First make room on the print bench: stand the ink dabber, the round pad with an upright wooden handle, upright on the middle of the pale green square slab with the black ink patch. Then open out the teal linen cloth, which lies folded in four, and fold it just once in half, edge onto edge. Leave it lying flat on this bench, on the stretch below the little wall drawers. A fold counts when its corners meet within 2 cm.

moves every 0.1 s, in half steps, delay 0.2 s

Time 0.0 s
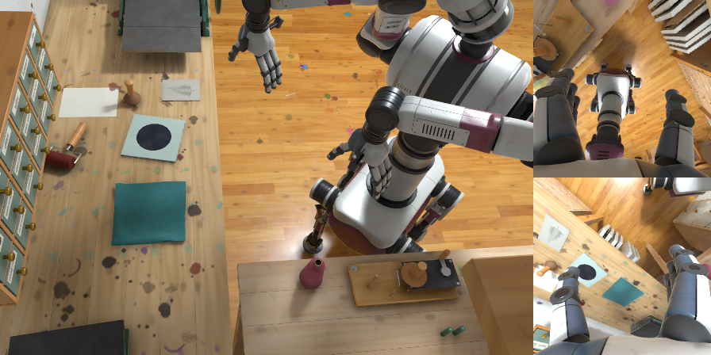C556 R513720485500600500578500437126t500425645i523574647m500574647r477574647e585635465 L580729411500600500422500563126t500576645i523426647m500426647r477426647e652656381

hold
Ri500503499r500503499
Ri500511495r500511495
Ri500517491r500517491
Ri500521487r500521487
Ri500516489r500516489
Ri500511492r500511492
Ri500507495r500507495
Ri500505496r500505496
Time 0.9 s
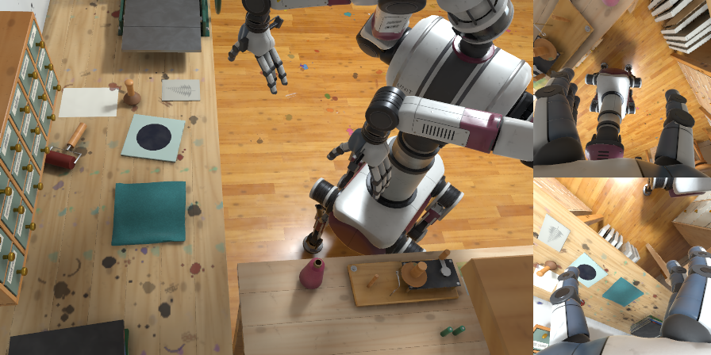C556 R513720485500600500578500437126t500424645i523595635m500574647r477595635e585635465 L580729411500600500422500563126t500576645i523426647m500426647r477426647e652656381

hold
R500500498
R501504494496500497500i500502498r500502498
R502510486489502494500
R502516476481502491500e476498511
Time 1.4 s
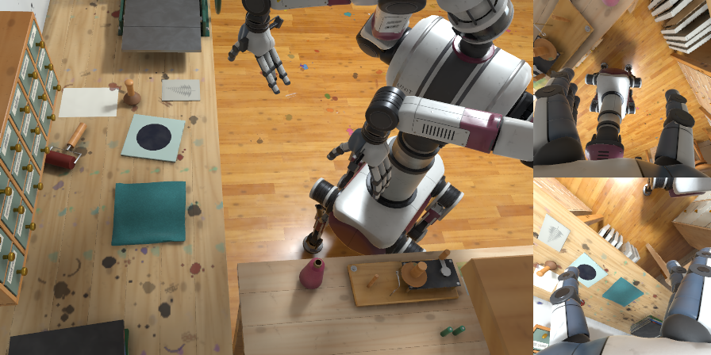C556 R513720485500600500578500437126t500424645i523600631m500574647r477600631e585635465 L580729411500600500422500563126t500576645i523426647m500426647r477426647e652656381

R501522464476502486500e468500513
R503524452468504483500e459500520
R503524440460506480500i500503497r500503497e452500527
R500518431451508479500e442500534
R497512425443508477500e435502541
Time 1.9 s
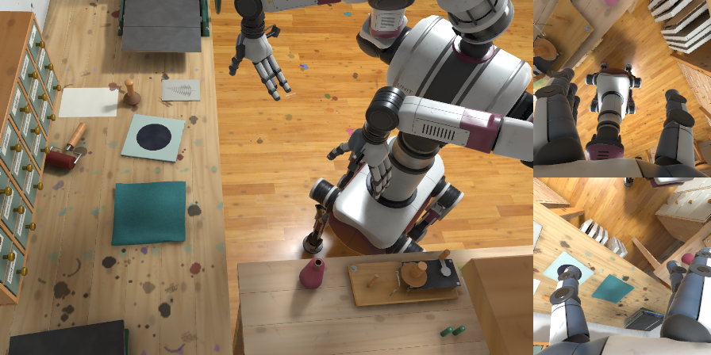C556 R514724477510598482575481437126t500424645i523601631m500574647r477601631e579635468 L580729411500600500422500563126t500576645i523426647m500426647r477426647e652656381

R492500420435510476500e426508548
R482488418429512477500e421514553
R469470421420516478500e418518561
R453454432414522481500e415526568
R436438452407528484500e414534574
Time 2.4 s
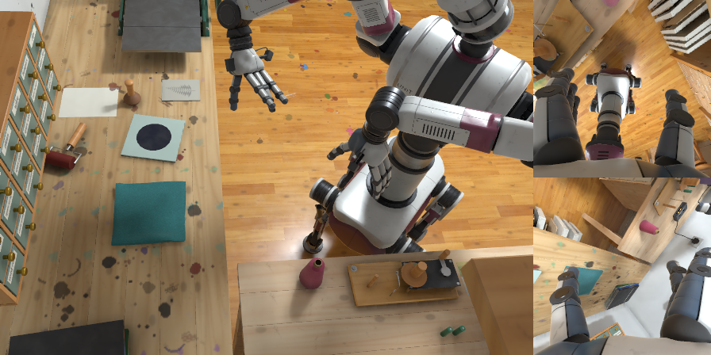C556 R513725455525572436562437453126t500424645i523600631m500574647r477600631e561637478 L580729411500600500422500563126t500576645i523426647m500426647r477426647e652656381

R417426476402534490500e415542582
R400418507400542495500e418552587
R385416540401552500500e424560588
R377422567404560506500e435562587
R374428585409570511500e445562583
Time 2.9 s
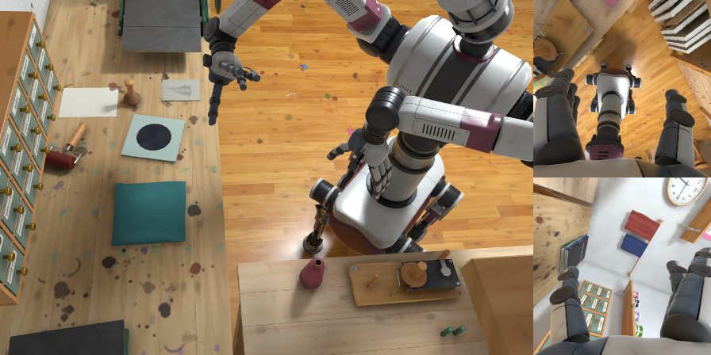C556 R494707444507498400547412505126t500424645i523600631m500574647r477600631e540646497 L580729411500600500422500563126t500576645i523426647m500426647r477426647e652656381

R377438595417578512500e455562570
R379446595426584505500
R381452592432588496500
R385460594436586484500
R392476601435582472500e482546538
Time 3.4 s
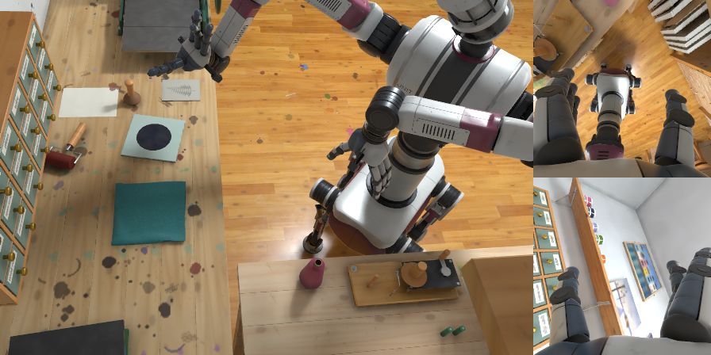C556 R461687466458430442568433531126t500424645i523600631m500574647r477600631e526662517 L579729411500600500422500563126t500576645i523426647m500426647r477426647e652656381

R403496611435576460500e486542538
R416520617433568450500e490538537
R430542617432558443500e493536535
R445564611428548437500e493536535
R459578597426538437500e497532536
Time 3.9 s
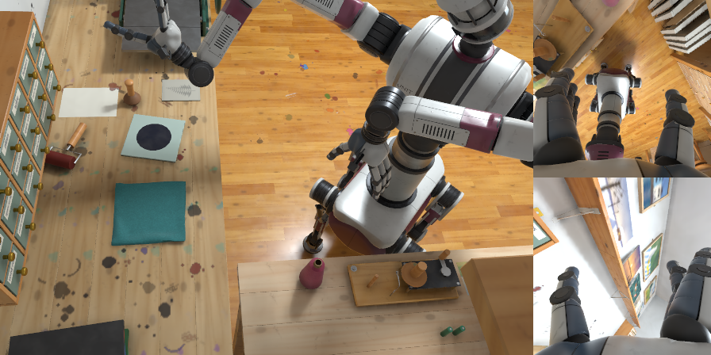C556 R433683495427438526568429520126t500424645i523600631m500574647r477600631e522674526 L579729411500600500422500563126t500576645i523426647m500426647r477426647e652656381

R474586581426528439500e497532534
R485588560426518441500e500532538
R494582540427510447500e503526537
R503574523428504453500e505526537
R505560509431500460500e505524533
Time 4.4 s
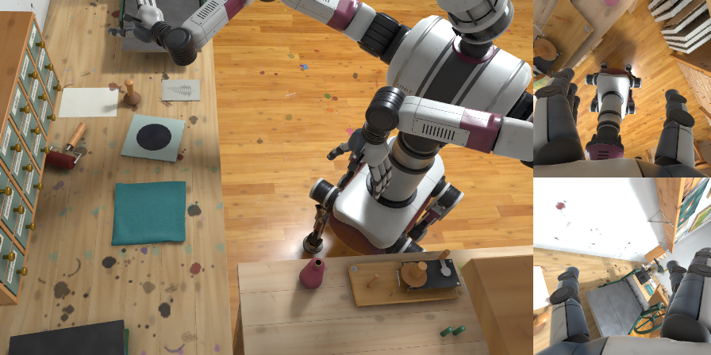C556 R423705520428514568535423553126t500424645i523601631m500574647r477601631e521683536 L579729411500600500422500563126t500576645i523426647m500426647r477426647e652656381

R506546499434496466500e504520529
R505532491439494475500e504518527
R506520487444494480500e506516525
R506510487450494484500e507514523
R504502488457494490500e505514521
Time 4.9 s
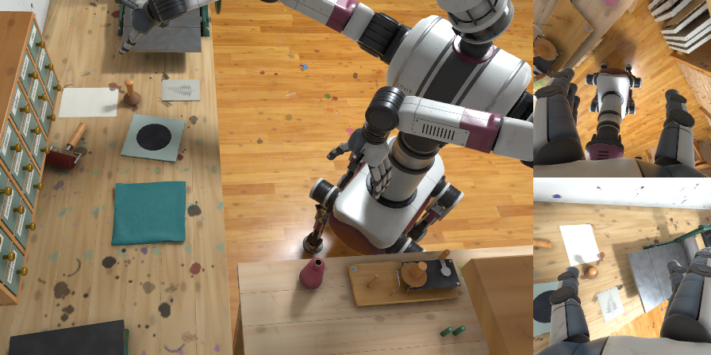C556 R424720522442568544514455588126t500424645i523601631m500574647r477601631e522689544 L580729411500600500422500563126t500576645i523426647m500426647r477426647e652656381

R503496490465494493500
R501494492473496494500
R501494494478498497500
R501496496488498498500
hold
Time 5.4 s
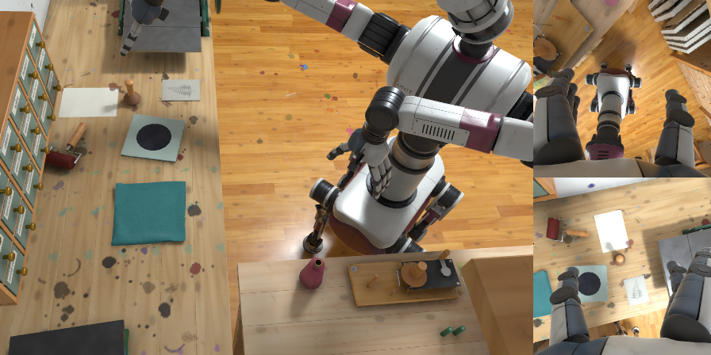C556 R426722517450586508506494600126t500424645i523601631m500574647r477601631e523692548 L580729411500600500422500563126t500576645i523426647m500426647r477426647e652656381

R500500500498500500500
hold
hold
R500502500 L500502500
R498514498502500500500e498514500 L498512498e495516491
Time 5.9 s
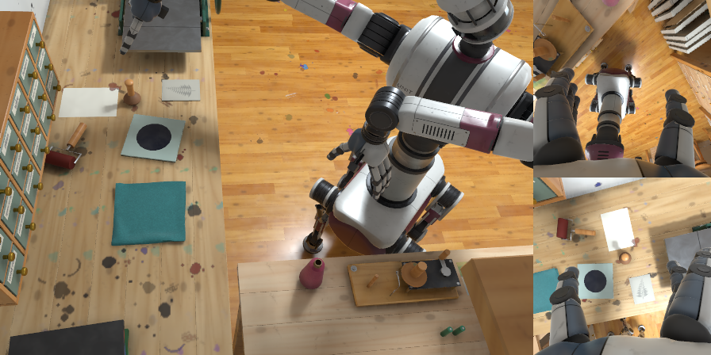C556 R426722517450587502505500600126t500424645i523601631m500574647r477601631e524692549 L580729411500600500422500563126t500576645i523426647m500426647r477426647e652656381

R498528498e496528499 L498528498502500498500e490534482
R496544497502500498500e494544499 L498542498e488550472
R497552495e492552501 L496550497e486554470
R498552498e494554501 L498552498500500498500e484552471
R500544500500500500500e494548501 L500542500e485544476
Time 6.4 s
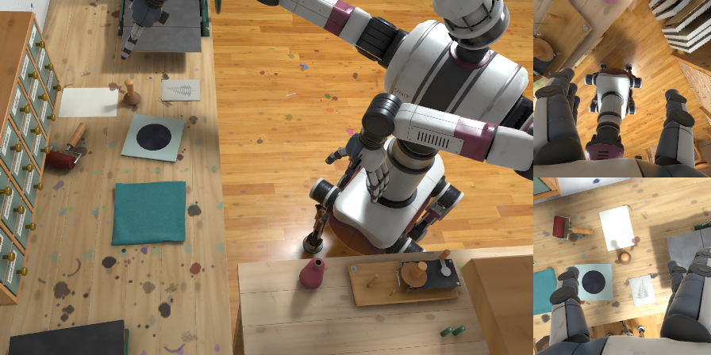C556 R425727516451587503505499600126t500424645i523601631m500574647r477601631e523697549 L579734411501600501422500563126t500576645i523426647m500426647r477426647e650662378

R500536500e494544499 L500536500e487536478
R500536500502500498500e492546497 L500536498502500500500e489536478
R498538498e492552497 L500538500e487540476
R498538500e492556497 L498536500e485542476
R500536500e492556497 L500536500e483542475
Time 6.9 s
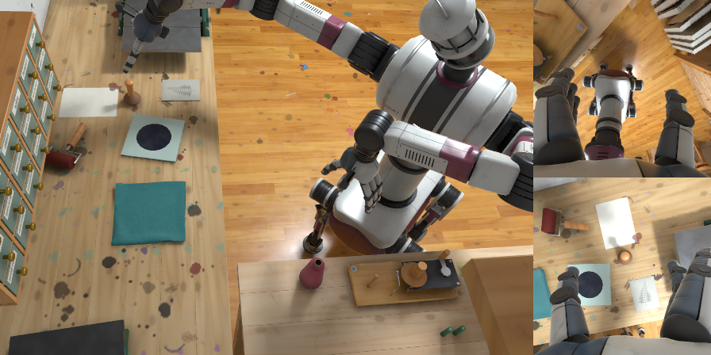C556 R425739516451587504505498600126t500424645i523601631m500574647r477601631e521710549 L579746410501600502422500563126t500576645i523426647m500426647r477426647e647674371

R500536500e492556497 L500536500e483542475
R500538498e492558497 L500538500e483544475
R500538500e493560495 L500536500e481542475
R500538502e493564495 L500538500e481544475
R500538502e493568493 L502540500e479548475
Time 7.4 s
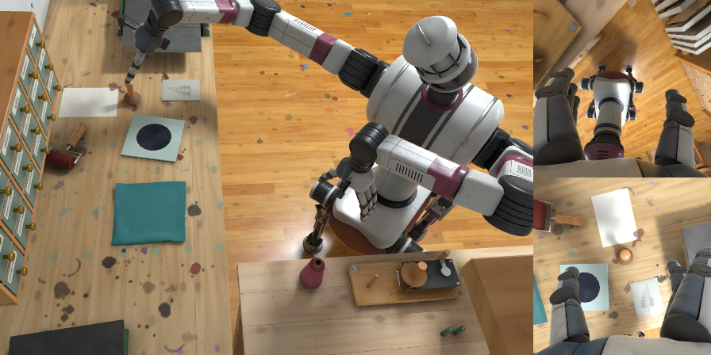C556 R425749516452587504505498600126t500424645i523601631m500574647r477601631e519725549 L579756410501600502422500563126t500576645i523426647m500426647r477426647e643685364

R500542502e493572493 L502542502e478550472
R502540502498500502500e495570493 L502540502498500500500e477550474
R503534505e497564495 L502534502498500502500e479544479
R504524503498500502500e495554493 L502524502498500502500e484536484
R502512502e495536493 L502512502498500502500e489524490
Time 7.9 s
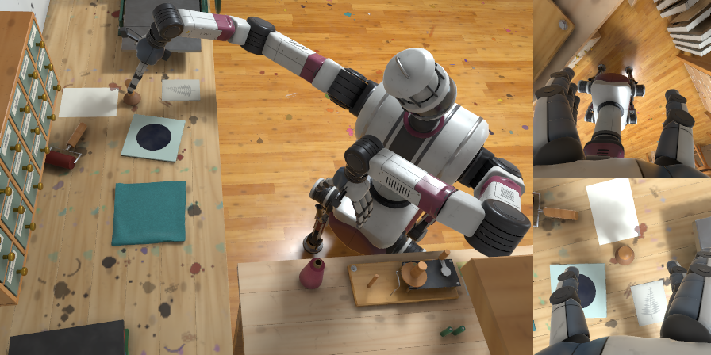C556 R425760516451587504505498600126t500424645i523601631m500574647r477601631e518743547 L579767410501600502422500562126t500576645i523426647m500426647r477426647e638698357

R500500502498500502500 L502502502
R502496502
hold
hold
hold
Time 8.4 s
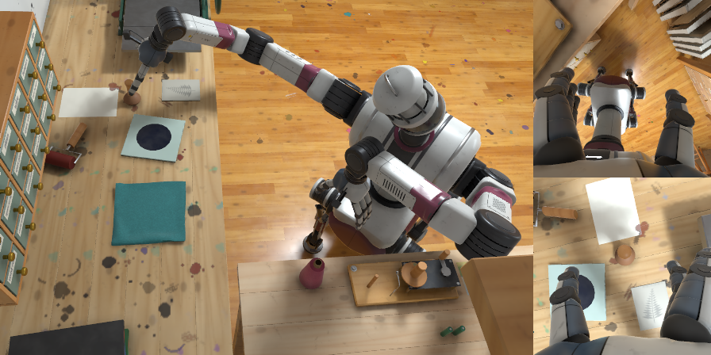C556 R426762517450586502505501600126t500424645i523601631m500574647r477601631e517752546 L579769411500600500422500562126t500576645i523426647m500426647r477426647e636703355

R498504500t500507500i500501499m500493500r500501499
R498504498502500498500t500512500m500488500
Rt500511500m500489500
Rt500509499i500502498m500490499r500502498
Rt500507499m500489499
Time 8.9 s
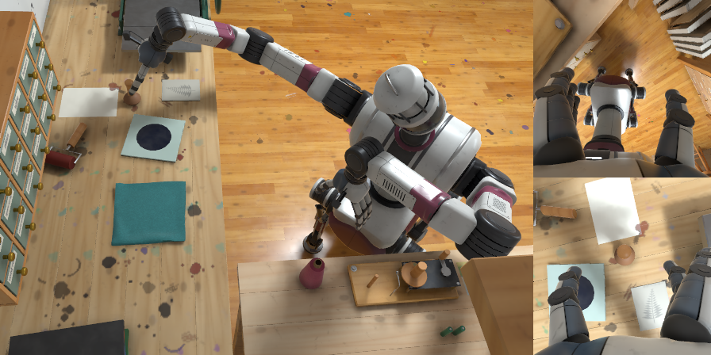C556 R426763517450587503505500600118t500431646i523601631m500567647r477601631e517751546 L580770411500600500422500563126t500576645i523426647m500426647r477426647e635703355

Rt500506500m500489500
R500502500t500507500m500488500
Rt500507500m500487500
Rt500508500m500488500
Rt500509500m500488500
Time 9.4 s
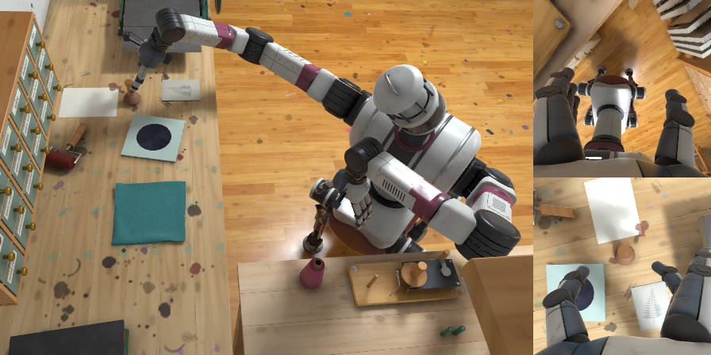C556 R426763517451587503505499600093t500441645i523600632m500552646r477600632e517751546 L580770411500600500422500563126t500576645i523426647m500426647r477426647e635703355

Rt500509500m500489500
Rt500509500m500495500
Rt500509500m500496500
Rt500509500
Rt500510500m500498500
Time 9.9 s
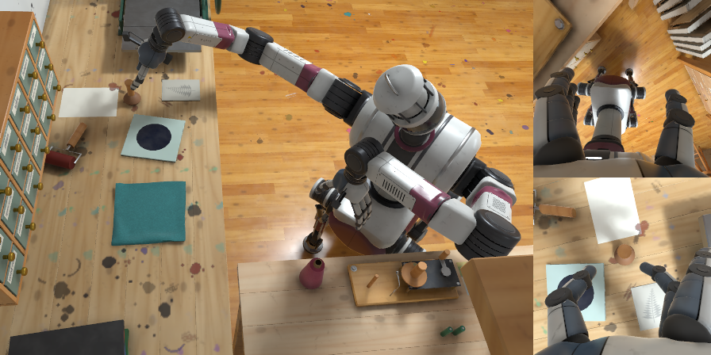C556 R426763517451587503505499600063t500453645i523600632m500533647r477600632e517751546 L580770411500600500422500562126t500576645i523426647m500426647r477426647e635703355

Rt500502499m500494499
Rt500513497i500500499m500478494r500500499
Rt500505500i500503497m500501500r500503498
R496508501t500504500i500503497m500502501
R490524502t500504501m500507503
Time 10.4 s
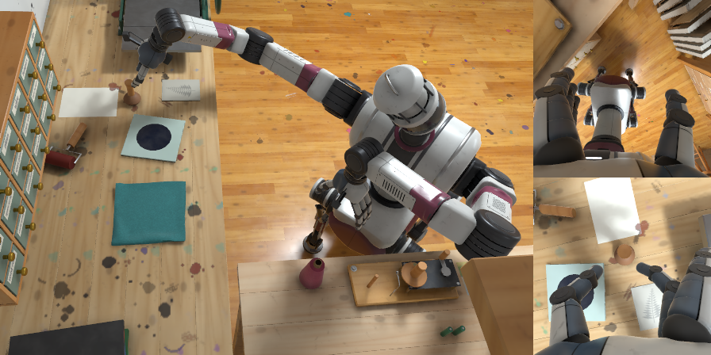C556 R426763517451587503505499600044t500463645i523599632m500525645r477599632e517751546 L580770411500600500422500562126t500576645i523426647m500426647r477426647e635703355

R485540504t500506499i500503497m500491498r500502498e505500509
R481548505t500514497i500500499m500477493r500498501e507496509
R479550505t500502500i500504496m500502500r500503497
R479550505t500498501i500504496m500510503r500504496
R479548505i500504496m500514504r500507494
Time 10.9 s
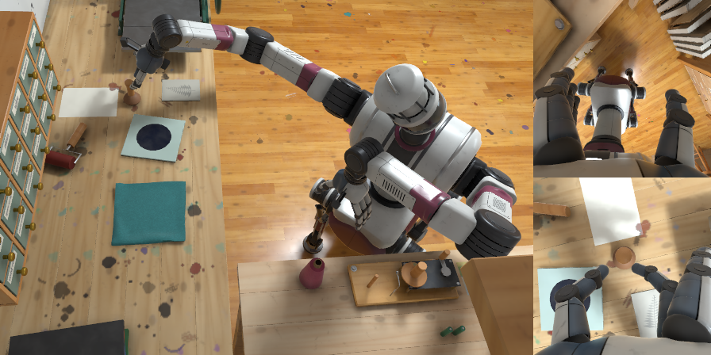C556 R423770517451587503505499600026t500473644i523597634m500517644r477599632e517751547 L580770411500600500422500562126t500576645i523426647m500426647r477426647e636703355

R483540504r500504496
R490528502r500504496
R494514501r500501499
L500500500
R500500500
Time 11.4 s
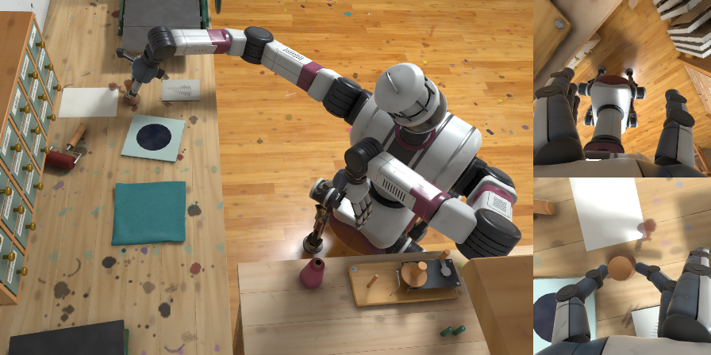C556 R418781518451587503505499600037t500472645i523596635m500527647r477602630e517751547 L580770411500600500422500563126t500576645i523426647m500426647r477426647e636703355

hold
Rt500504500i500507494m500495500
hold
Rt500505500i500506495m500495500
Rt500504500m500495500
Rt500504500m500495500
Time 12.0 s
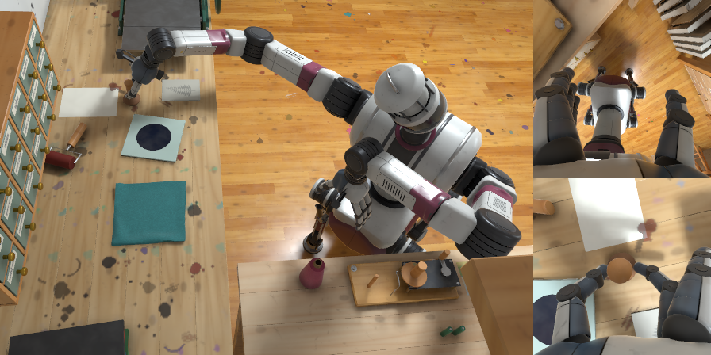C556 R418782519451587503505499600032t500474645i523599632m500524647r477603629e517751547 L580770411500600500422500562126t500576645i523426647m500426647r477426647e636703355

Rt500504500m500495500
Rt500504500m500495500
Rt500504500m500495500
Rt500499500m500498500
Rt500504499i500499501m500493497r500499501
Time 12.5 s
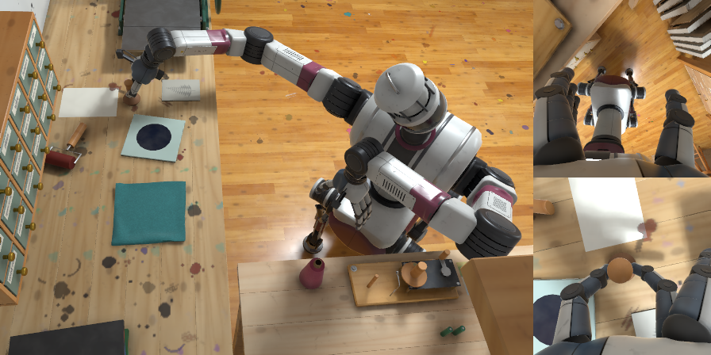C556 R418782519451587503505499600020t500479645i523603629m500517647r477603629e517751547 L580770411500600500422500563126t500576645i523426647m500426647r477426647e636703355

Rt500509497i500496503m500486494r500495504
Rt500513495i500493506m500481491r500494505
Ri500494505m500482492r500494505
Rt500513495i500494505r500494505
Ri500494505r500494505
Ri500494505r500493505
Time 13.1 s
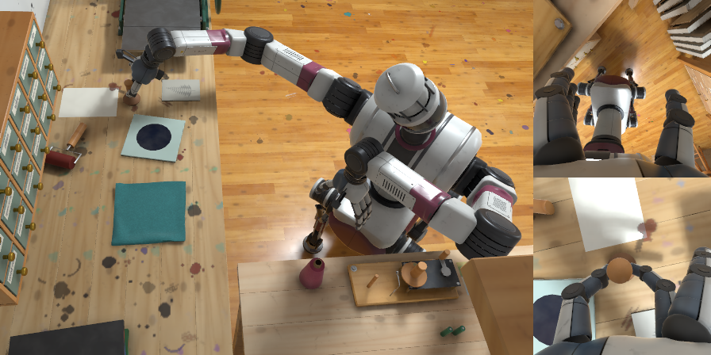C556 R418782519451587503505499600016t500480644i523596635m500515646r477597634e517751547 L580770411500600500422500563126t500576645i523426647m500426647r477426647e636703355

hold
R500490500
R500468500r500497502
R508450489r500496502
R521446465e493484495
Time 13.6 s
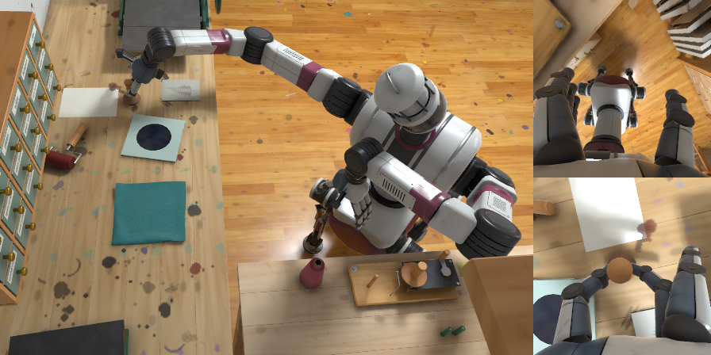C556 R418780519451587503505499600016t500481644i523588641m500515646r477589640e517751547 L580770411500600500422500562126t500576645i523426647m500426647r477426647e636703355

R533456440e496482497
R544476422i500501499r500496502e496488497
R549494414e495496495
R549500412e491496491
R549498412r500497501
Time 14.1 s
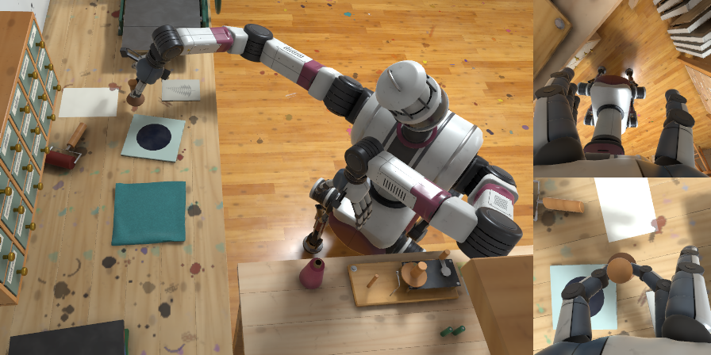C556 R426770505450587503505499600016t500481644i523586642m500515646r477583643e516748546 L580770411500600500422500563126t500576645i523426647m500426647r477426647e636702355

R551496415
R546504422r500497501
R536518437
R525530457
R511538479
